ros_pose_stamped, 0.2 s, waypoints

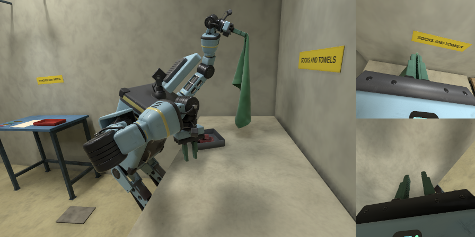R 418 -246 981, 0 0 -100, -61 -79 0, 28. L 516 382 1476, 87 16 -47, 18 -98 0, 3. Base. Camera 702 -815 1326, -48 84 -28, 88 47 -9
right_pose: {position: {x: 0.4184, y: -0.2457, z: 0.9812}, orientation: {x: 0.947, y: -0.320, z: -0.001, w: 0.001}}
right_gripper: {position: 0.0281}
left_pose: {position: {x: 0.5158, y: 0.3819, z: 1.4764}, orientation: {x: -0.854, y: -0.077, z: -0.513, w: 0.045}}
left_gripper: {position: 0.0027}
base: {forward: 0.0000, left: 0.0000, turn_left: 0.000}

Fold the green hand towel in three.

right_pose: {position: {x: 0.4183, y: -0.2456, z: 0.9811}, orientation: {x: 0.947, y: -0.320, z: -0.001, w: 0.001}}
left_pose: {position: {x: 0.5157, y: 0.3818, z: 1.4765}, orientation: {x: -0.853, y: -0.077, z: -0.513, w: 0.045}}
left_gripper: {position: 0.0000}
base: {forward: 0.0000, left: 0.0001, turn_left: 0.000}
